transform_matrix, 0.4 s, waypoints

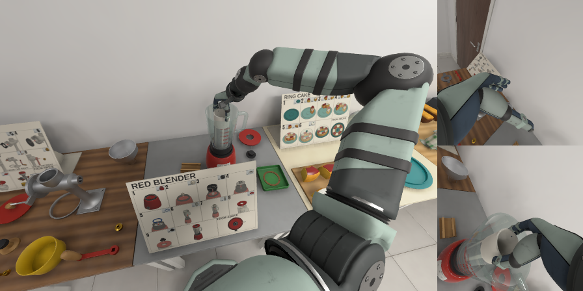R 554 -285 325, 1 1 -100, 99 10 1, 57, tips 13 6 105, 19 78 107, 5 74 106, -8 36 46. L 491 263 693, 55 -77 -33, -70 -64 32, 81, tips 13 10 103, 18 -89 104, 3 -89 105, -11 -90 102. Base. Head -28 49. Camera 123 -38 709, 58 -31 -75, -48 -88 0
right matrix: -0.103 0.995 0.012 0.554 0.995 0.103 0.014 -0.285 0.013 0.014 -1.000 0.325; gripper: 0.057; thumb: 0.013 0.006 0.105; index: 0.019 0.078 0.107; middle: 0.005 0.074 0.106; ring: -0.008 0.036 0.046
left matrix: 0.456 -0.699 0.551 0.491 -0.055 -0.640 -0.766 0.263 0.888 0.319 -0.330 0.693; gripper: 0.081; thumb: 0.013 0.010 0.103; index: 0.018 -0.089 0.104; middle: 0.003 -0.089 0.105; ring: -0.011 -0.090 0.102
base: 0.000 0.000 0.000
head: -0.497 0.849

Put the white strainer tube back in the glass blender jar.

right matrix: -0.103 0.995 0.014 0.553 0.995 0.103 0.014 -0.284 0.013 0.015 -1.000 0.321; gripper: 0.043; thumb: 0.012 0.018 0.104; index: 0.019 0.079 0.108; middle: 0.005 0.064 0.104; ring: -0.008 0.035 0.047
left matrix: 0.455 -0.700 0.551 0.491 -0.055 -0.640 -0.766 0.264 0.889 0.318 -0.329 0.693
base: 0.000 0.000 -0.001
head: -0.495 0.849
